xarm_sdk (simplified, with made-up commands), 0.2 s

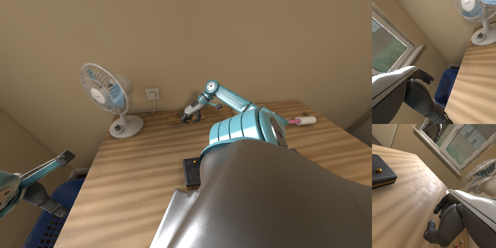R 297 -567 100, 5 5 -100, 80 60 7, 11, tips 17 29 106, 17 65 108, 6 43 74. L 471 -43 225, 0 0 -100, -100 0 0, 96, tips 15 12 123, 21 -106 124, 4 -106 125. Base. Head -68 42. Camera 123 -78 561, 28 -69 -67, -93 -38 0
right.set_servo_cartesian([296.6, -567.2, 100.1, 176.1, -0.5, 126.7])
right.set_gripper_position(94)
right.move_thumb(17.3, 28.7, 106.1)
right.move_index(17.4, 65.0, 108.1)
right.move_middle(6.2, 43.5, 73.7)
left.set_servo_cartesian([470.8, -42.6, 225.2, 179.9, 0.0, -89.9])
left.set_gripper_position(850)
left.move_thumb(15.2, 12.0, 123.1)
left.move_index(21.2, -105.6, 124.2)
left.move_middle(4.1, -106.2, 125.3)
base.move(0.0, 0.0, 0.0)
head.move(-67.8, 41.8)

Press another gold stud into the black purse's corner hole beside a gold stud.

right.set_servo_cartesian([322.4, -617.5, 94.5, 176.7, -0.1, 117.8])
right.set_gripper_position(95)
right.move_thumb(17.2, 28.6, 106.1)
right.move_index(17.2, 64.9, 107.7)
right.move_middle(6.3, 43.5, 73.9)
left.set_servo_cartesian([470.7, -42.6, 225.3, 179.7, 0.0, -89.9])
base.move(0.0, 0.3, 0.0)
head.move(-67.6, 41.9)
